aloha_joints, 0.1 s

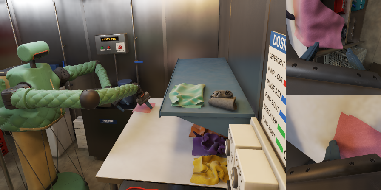R joints 92 3 -101 86 -117 61 -26, 828 301 917, 48 26 -84, -74 -39 -55, 0. L joints 43 88 -68 141 22 -49 -21, 576 380 868, 74 -13 -66, -66 11 -75, 80. Torso joints 627. Base. Camera 1305 -1334 1646, -29 89 -34, 96 28 -8
[0.747, 1.532, -1.186, 2.469, 0.389, -0.848, -0.361, 0.73, 1.608, 0.060, -1.765, 1.493, -2.047, 1.068, -0.450, 0.00, 0.627, 0.000, 0.000, 0.000]

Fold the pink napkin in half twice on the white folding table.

[0.747, 1.532, -1.185, 2.469, 0.389, -0.848, -0.362, 0.73, 1.603, 0.055, -1.765, 1.466, -2.040, 1.060, -0.470, 0.00, 0.627, 0.000, 0.000, 0.000]
